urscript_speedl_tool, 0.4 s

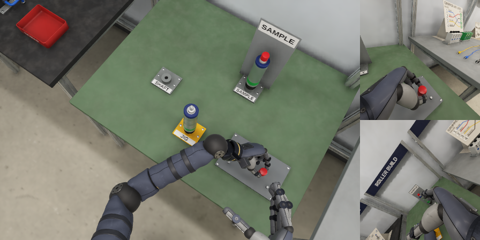R 148 595 45, -43 10 90, 90 13 42, 96, tips 15 -12 123, 21 106 124, 4 106 125, -13 107 122, -28 104 102. L 274 947 168, 42 73 -54, -78 0 -62, 11, tips 15 -29 124, 15 -64 125, 7 -45 62, -10 -43 56, -22 -42 51. Camera 1052, 0 94 34, 100 0 0

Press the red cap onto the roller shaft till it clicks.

speedl(in_tool([0.000, 0.000, 0.000, 0.00, 0.00, 0.00]), a=5) # right
rq_move(0) # right
set_thumb([0.000, 0.000, 0.000]) # right
set_index([0.000, 0.000, 0.000]) # right
set_middle([0.000, 0.000, 0.000]) # right
set_ring([0.000, 0.000, 0.000]) # right
set_little([0.000, 0.000, 0.000]) # right
speedl(in_tool([0.018, 0.054, -0.224, 0.34, 0.01, -0.37]), a=5) # left
rq_move(255) # left
set_thumb([0.000, 0.000, 0.000]) # left
set_index([0.000, 0.000, 0.000]) # left
set_middle([0.000, 0.000, 0.000]) # left
set_ring([0.000, 0.000, 0.000]) # left
set_little([0.000, 0.000, 0.000]) # left
